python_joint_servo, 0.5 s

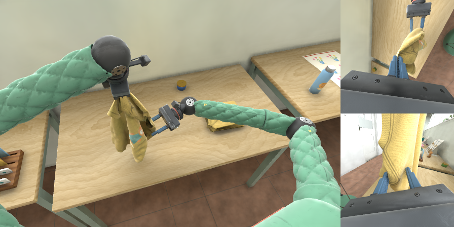R joints 65 42 -74 110 -36 43 -95, 659 54 1006, -27 95 -14, 88 30 35, 45. L joints 107 45 -73 123 91 -102 -12, 642 135 1273, 42 0 -91, -91 0 -42, 2. Torso joints 634. Base. Camera 139 112 1725, 62 -18 -77, -28 -96 0
right.servo_j([1.127, 0.735, -1.286, 1.921, -0.627, 0.756, -1.654])
right.gripper.move(0.045)
left.servo_j([1.863, 0.790, -1.282, 2.153, 1.580, -1.785, -0.218])
left.gripper.move(0.002)
torso.move(0.634)
base.move(0.000, 0.000, 0.000)

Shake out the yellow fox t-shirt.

right.servo_j([1.122, 0.736, -1.283, 1.921, -0.625, 0.756, -1.659])
right.gripper.move(0.030)
left.gripper.move(0.005)
